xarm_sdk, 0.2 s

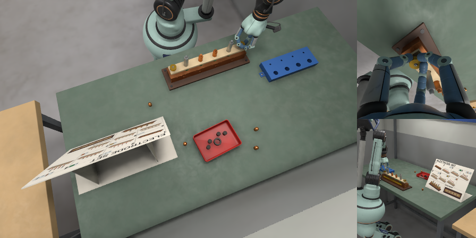R 212 291 88, 1 -10 -100, 57 -82 9, 16, tips 0 -18 145, 13 3 143, 4 16 138. Base. Camera 716 -91 760, -30 4 -95, 19 98 -2
arm.set_servo_cartesian([212.5, 290.6, 88.2, 175.0, 2.7, 34.5])
arm.set_gripper_position(94)
arm.move_thumb(0.0, -17.8, 145.1)
arm.move_index(13.2, 2.7, 143.3)
arm.move_middle(4.3, 15.6, 137.6)
base.move(0.0, 0.0, 0.0)

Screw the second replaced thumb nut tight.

arm.set_servo_cartesian([208.5, 284.7, 89.2, 173.8, 0.1, 6.9])
arm.set_gripper_position(0)
arm.move_thumb(0.0, -2.8, 139.1)
arm.move_index(-2.8, -1.3, 135.3)
arm.move_middle(-0.2, -0.1, 136.6)
base.move(0.1, -0.1, 0.0)
